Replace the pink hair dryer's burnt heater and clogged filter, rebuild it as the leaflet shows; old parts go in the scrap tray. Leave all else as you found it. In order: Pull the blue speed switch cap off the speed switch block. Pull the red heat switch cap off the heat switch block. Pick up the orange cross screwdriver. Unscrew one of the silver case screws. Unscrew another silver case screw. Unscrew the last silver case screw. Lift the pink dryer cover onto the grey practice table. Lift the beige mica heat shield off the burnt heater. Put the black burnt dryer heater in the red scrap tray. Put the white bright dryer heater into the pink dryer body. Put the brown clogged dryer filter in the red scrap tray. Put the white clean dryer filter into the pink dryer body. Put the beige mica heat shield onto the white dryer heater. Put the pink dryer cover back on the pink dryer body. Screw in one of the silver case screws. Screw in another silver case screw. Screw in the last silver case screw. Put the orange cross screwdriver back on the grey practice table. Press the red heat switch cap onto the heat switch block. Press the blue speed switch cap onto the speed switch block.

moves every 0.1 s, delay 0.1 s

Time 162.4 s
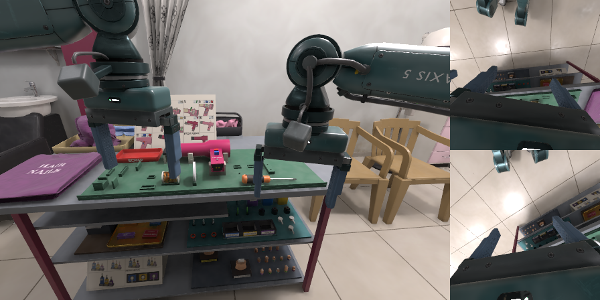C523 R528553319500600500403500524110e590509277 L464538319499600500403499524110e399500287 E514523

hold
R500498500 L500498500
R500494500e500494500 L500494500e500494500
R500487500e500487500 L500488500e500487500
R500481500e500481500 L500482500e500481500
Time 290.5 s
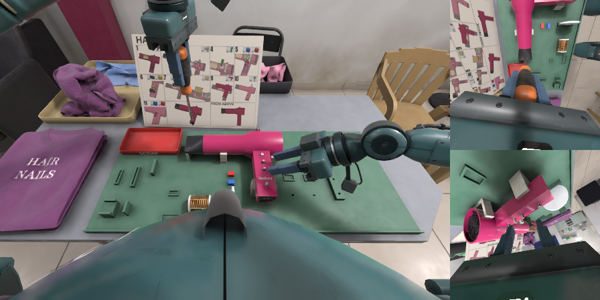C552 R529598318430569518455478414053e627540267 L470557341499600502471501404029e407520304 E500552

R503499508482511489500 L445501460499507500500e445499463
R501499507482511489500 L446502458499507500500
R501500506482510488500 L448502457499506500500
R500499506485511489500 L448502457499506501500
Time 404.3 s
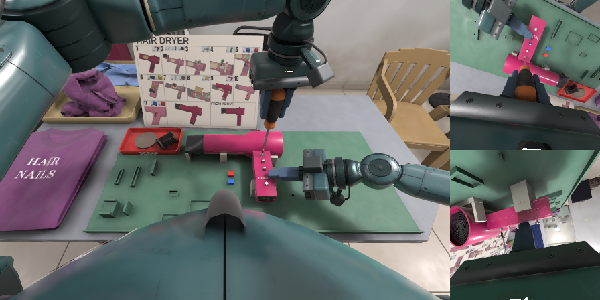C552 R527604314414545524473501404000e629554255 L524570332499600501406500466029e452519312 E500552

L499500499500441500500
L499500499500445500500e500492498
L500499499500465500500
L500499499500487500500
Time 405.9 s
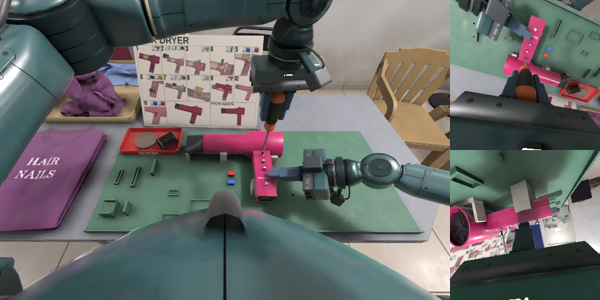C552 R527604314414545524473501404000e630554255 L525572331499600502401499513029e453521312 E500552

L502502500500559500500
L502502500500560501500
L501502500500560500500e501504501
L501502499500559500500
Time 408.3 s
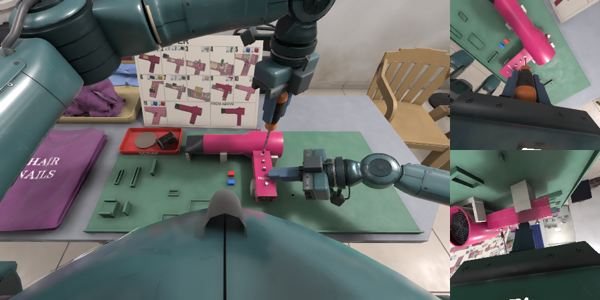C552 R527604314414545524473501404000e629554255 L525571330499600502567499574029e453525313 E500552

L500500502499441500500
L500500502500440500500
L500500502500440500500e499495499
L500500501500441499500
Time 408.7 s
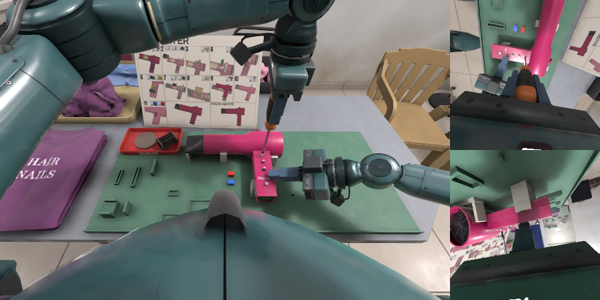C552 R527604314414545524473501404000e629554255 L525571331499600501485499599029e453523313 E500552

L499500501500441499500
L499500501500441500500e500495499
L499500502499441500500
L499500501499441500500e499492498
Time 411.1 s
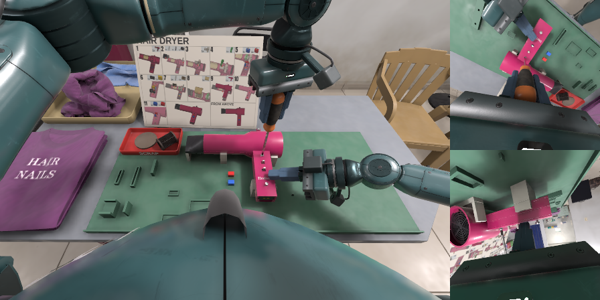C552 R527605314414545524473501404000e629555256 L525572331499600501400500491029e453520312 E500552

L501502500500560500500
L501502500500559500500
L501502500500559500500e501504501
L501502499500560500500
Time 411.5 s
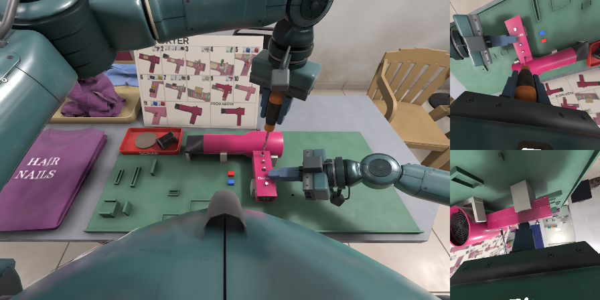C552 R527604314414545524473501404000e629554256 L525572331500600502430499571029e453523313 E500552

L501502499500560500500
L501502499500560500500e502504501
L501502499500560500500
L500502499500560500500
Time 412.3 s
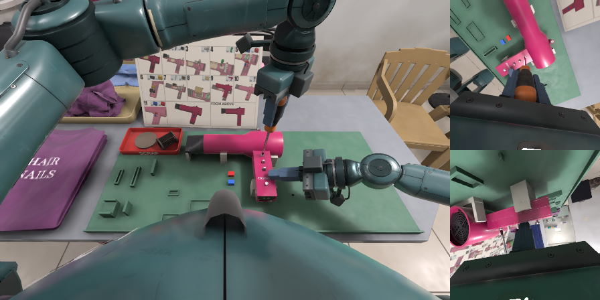C552 R527604314414545524473501404000e629554256 L525572330499600502589500545029e453526313 E500552

L499502500500560500500
L499502500500560500500
L499501501499556500500e497502500
L499498501499535499500
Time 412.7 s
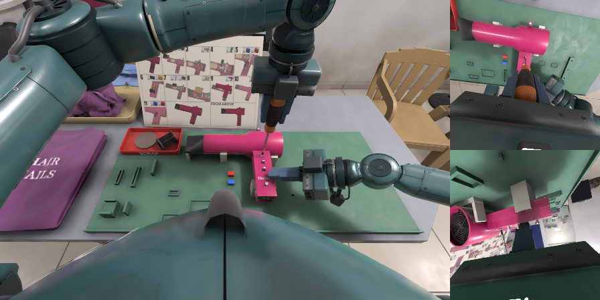C552 R527604314414545524473501404000e629554255 L524572330499600502592502461029e453527313 E500552

L500495500499509499500
L501495499500478500500
L502497500500453500500
L502499501500442500500e501496499
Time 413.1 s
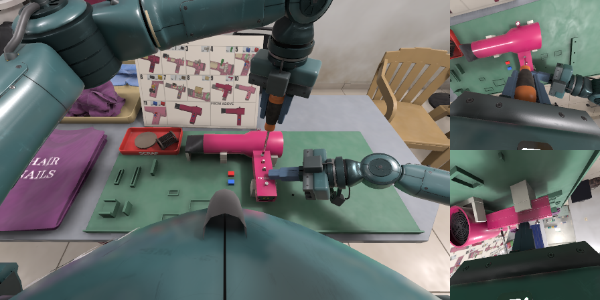C552 R527604314414545524473501404000e629554255 L525571330499600501599501484029e453526313 E500552

L501500501500441500500
L501500501500441500500
L501500501500441500500e500495499
L501500502499441500500
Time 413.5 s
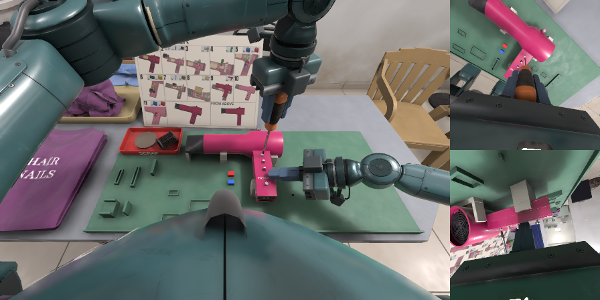C552 R527604314414545524473501404000e629554255 L525571330499600502582500558029e453524313 E500552

L501500502499441499500
L501501501500441499500e499495499
L500500502500441500500
L499499502500440500500
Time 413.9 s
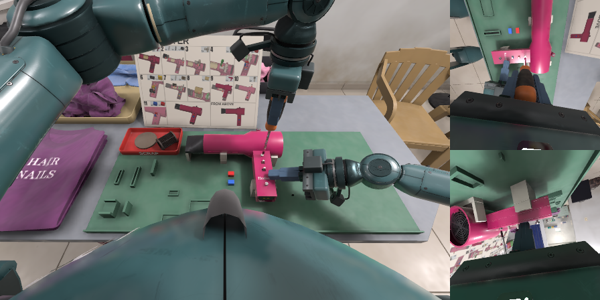C552 R527604314414545524473501404000e630554255 L525571331500600502497498600029e453522313 E500552

L500500502499440500500
L499500502499441500500e499494499
L499500501500441500500
L499500501500441500500
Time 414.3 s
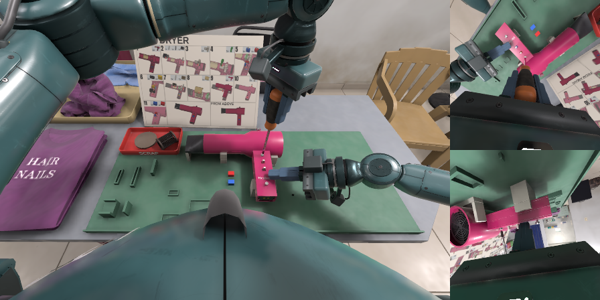C552 R527605314414545524473501404000e629554255 L525571331499600501420499560029e453521312 E500552

L499500500500441499500e498494499
L498500501500440499500
L498500500500440500500
L499500499499441500500e499492498
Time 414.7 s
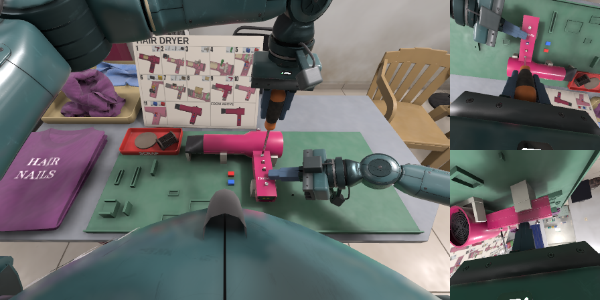C552 R527604314414545524473501404000e629554255 L524571331500600502401500487029e452519312 E500552

L499500499499441500500
L499499500500441499500
L499500500500445500500e500493498
L500500499500465500500
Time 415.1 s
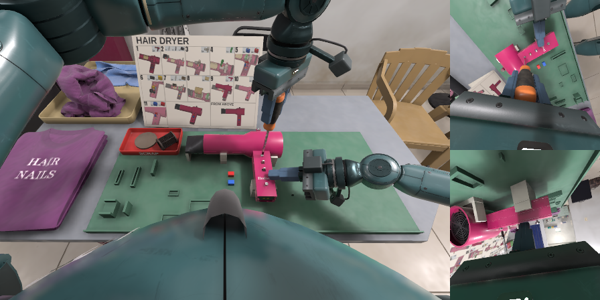C552 R527605314414545524473501404000e629555255 L524571331500600501446501416029e452516311 E500552

L501500499500487500500
hold
hold
L500504501
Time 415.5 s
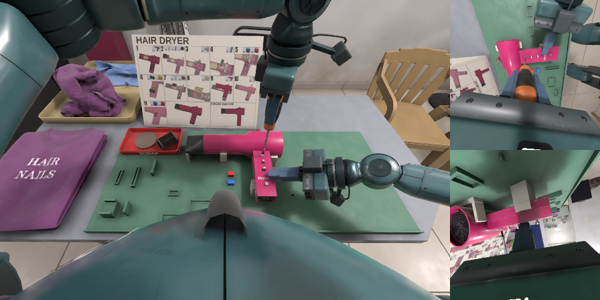C552 R527604314414545524473501404000e629554255 L524571331499600501465501406029e452515311 E500552

L499507501500504500500
L500505502500524500500
L501502502500546500500e500505501
L501502502500557500500
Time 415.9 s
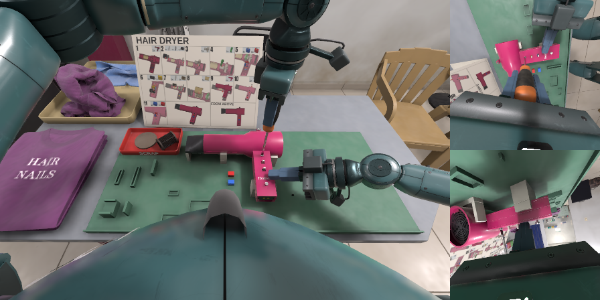C552 R527604314414545524473501404000e629554256 L524572331500600501444501417029e452517312 E500552

L501502501501560500500
L502502501501560500500
L502502501500560500500e502506501
L502502501500560501500
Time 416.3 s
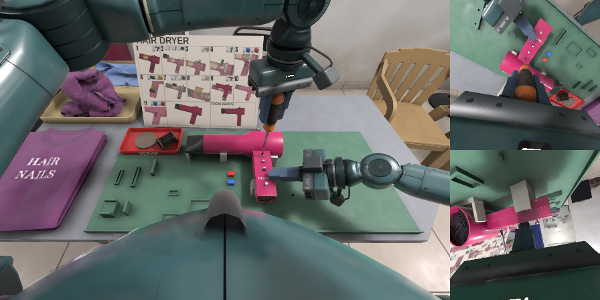C552 R527604314414545524473501404000e630554256 L524572331500600501400500491029e453520312 E500552

L502502500500560500500
L502502500500560500500e501505501
L502502500500560500500
L502502499500559500500
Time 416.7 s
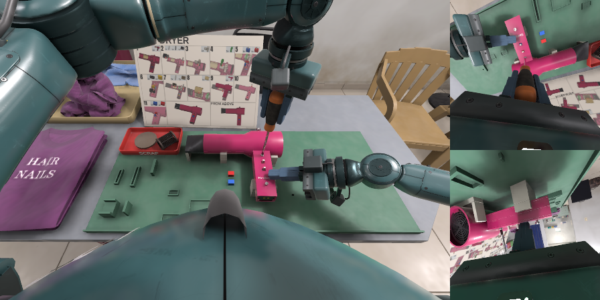C552 R527604314414545524473501404000e629554256 L525573331499600501438499579029e453522313 E500552

L502502499501559500500e500506501
L501502498500560500500
L501502498500560500500e500504501
L500502498500560499500
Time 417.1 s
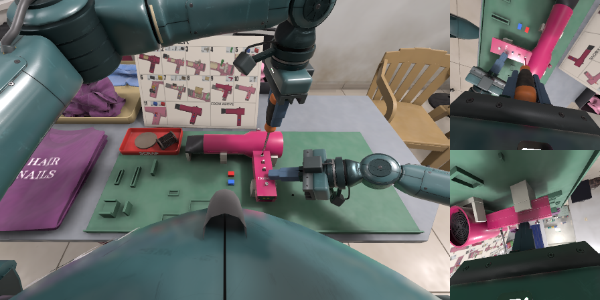C552 R527605314414545524473501404000e629555256 L525573331499600502521499598029e454524313 E500552

L500502499500560499500e497503501
L500502499499560500500
L500502499500560500500
L499502499500560500500
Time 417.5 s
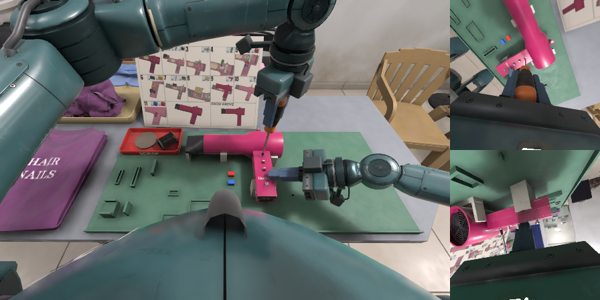C552 R527605314414545524473501404000e629554256 L525573330499600502589500545029e453526313 E500552

L498502499499560500500e498504501
L498502500499560500500
L498501500499556500500
L499498500499535500500e499500500
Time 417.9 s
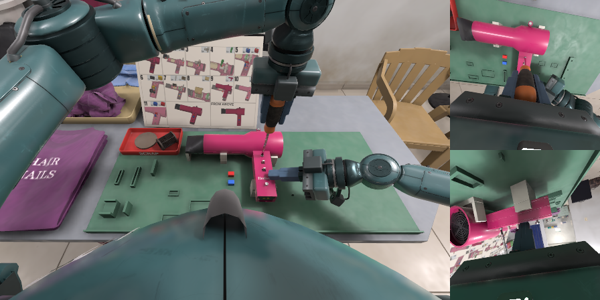C552 R527605314414545524473501404000e629554256 L524573330499600502595501470029e452528314 E500552

L500495500499509500500
L501494499499478500500
L502497500500453500500e502495499
L502500501500442500500
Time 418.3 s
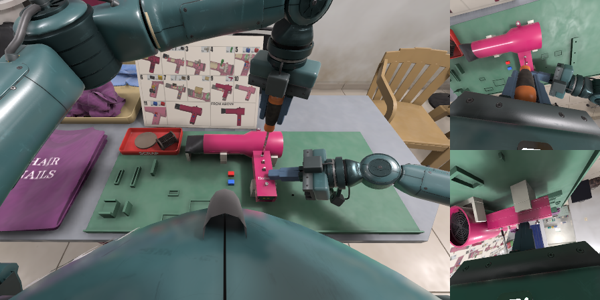C552 R527604314414545524473501404000e629554255 L524571330500600501596501474029e452526313 E500552

L502500501500441500500
L502500501500441500500e502495499
L502500501500441500500
L501500501500441500500
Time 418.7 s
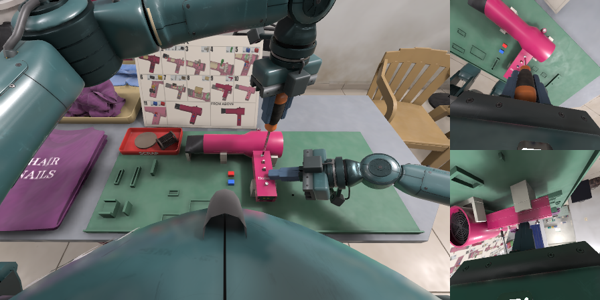C552 R527604314414545524473501404000e629554255 L525571330499600502582500558029e453524313 E500552

L501500502500441499500e500495499
L501500502500441499500
L500500502499441500500
L500500502499441500500e500495499
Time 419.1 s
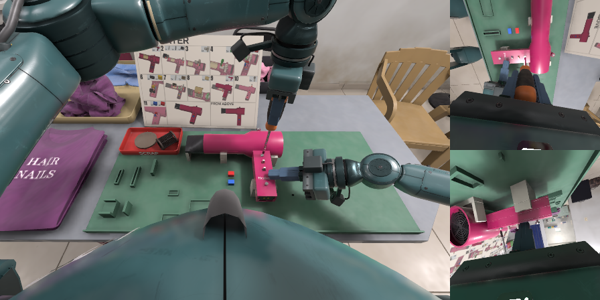C552 R527604314414545524473501404000e629554255 L526571331499600501496499600029e454523313 E500552

L499500503500440500500
L499499502500440500500
L499500501500441499500e498494499
L498500501500441499500
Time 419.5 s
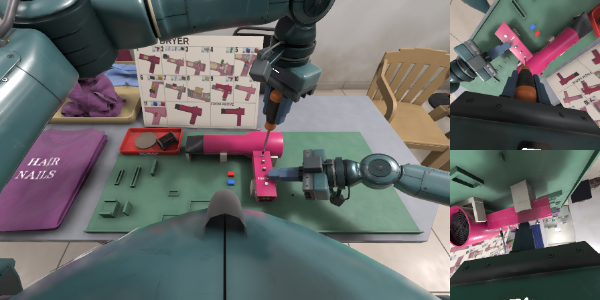C552 R527605314414545524473501404000e629555255 L525571331499600501427499569029e453521312 E500552

L498500501500441500500
L498500501499441500500e498492498
L499500500499441499500
L498500500500440499500
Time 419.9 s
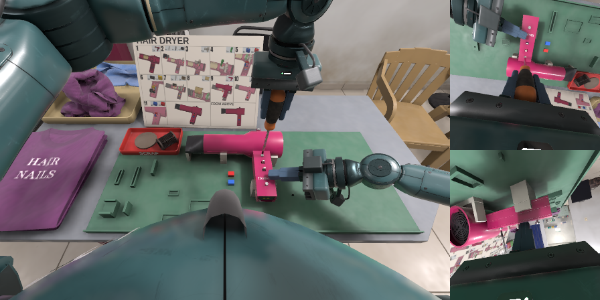C552 R527604314414545524473501404000e629554255 L524571332499600501401499488029e452518312 E500552

L498500500500440500500
L499500499500441500500e499490497
L500500499500445500500
L500499499500465500500
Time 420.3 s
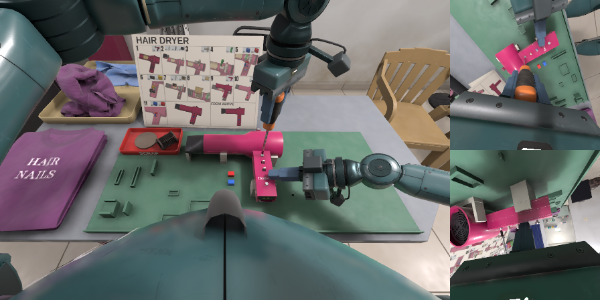C552 R527604314414545524473501404000e629554255 L524571331499600502446501416029e452514311 E500552

hold
hold
L500500500500500500500
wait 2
L500504500
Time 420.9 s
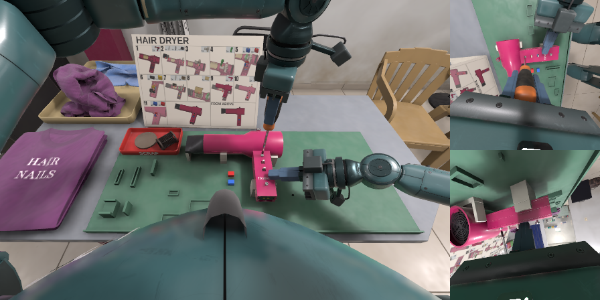C552 R527604314414545524473501404000e629554255 L524571331499600502465501406029e452514311 E500552

L500507500500504500500
L501505501500523500500
L501502502500544500500e500507502
L501502502500555500500
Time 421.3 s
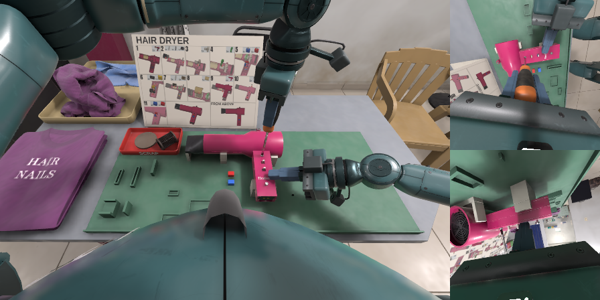C552 R527604314414545524473501404000e629554256 L524573331499600502444501417029e452516311 E500552

L501502501500557500500
L501502501500557500500e500505501
L502502501500557501500
L502502501500558501500
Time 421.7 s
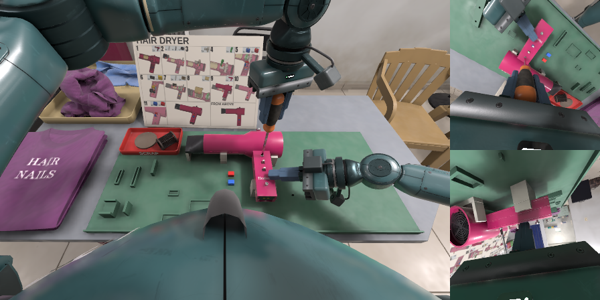C552 R527604314414545524473501404000e630554256 L525573331500600501400500497029e453519312 E500552

L502502500500558500500
L501502500500557500500e500505501
L501502500500557500500
L502502500500557500500
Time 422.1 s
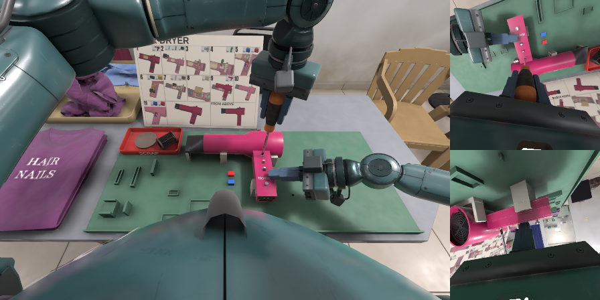C552 R527604314414545524473501404000e630554256 L525573331499600501424499566029e453521313 E500552

L501502499500557500500e501504501
L501502499500558500500
L501502499500558500500
L501502499500558500500
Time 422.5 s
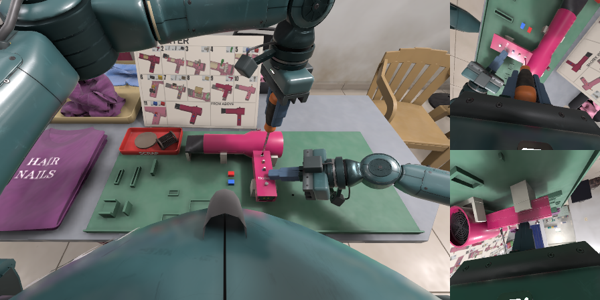C552 R527604314414545524473501404000e629554256 L525573331499600501499499600029e453524313 E500552

L500502499500555500500e500504501
L500502499500535500500
L500502500500514500500
hold
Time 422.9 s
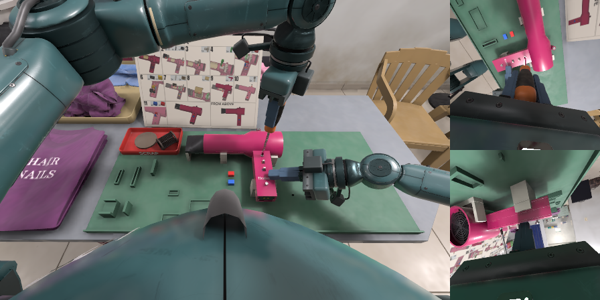C552 R527604314414545524473501404000e629554256 L525573330499600501556499583029e453525313 E500552

hold
L500502500500496500500
L500501500500491500500
L500501501500493500500
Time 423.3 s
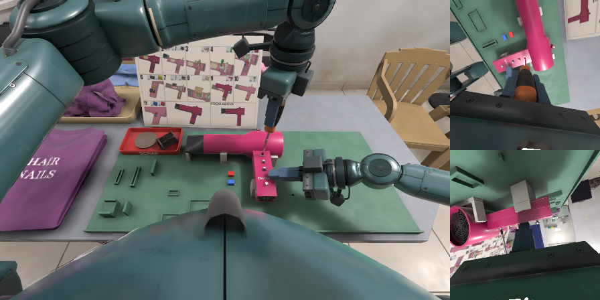C552 R527604314414545524473501404000e629554256 L525573330499600501553499585029e453525313 E500552

L500500501
L500499500500499500500
L500496500
L500494500
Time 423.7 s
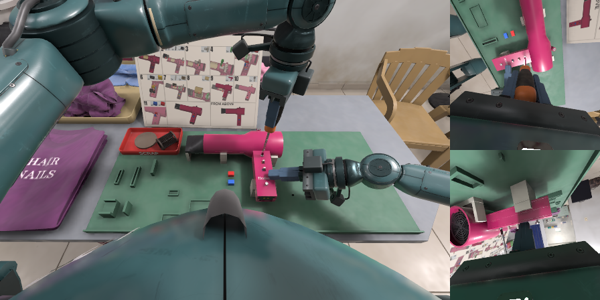C552 R527604314414545524473501404000e629554255 L525572330499600501549499587029e453524313 E500552

L500494501
L500496501
hold
hold
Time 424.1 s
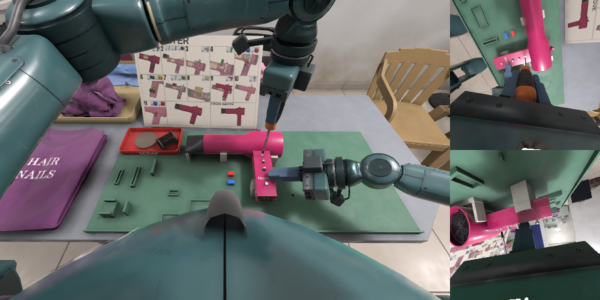C552 R527604314414545524473501404000e629554255 L525570330499600501549499587029e453524313 E500552

hold
L501494501500479500500e500492498
L501490500500458500500
L500491495500449500500
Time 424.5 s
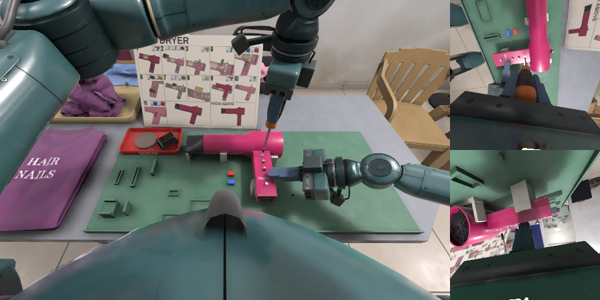C552 R527604314414545524473501404000e629554255 L525568331499600502520499598029e454521312 E500552

L499496489500448499500
L499499487500447499500e495492499
L499500486499446500500e496490498
L499500485499446500500e496491498
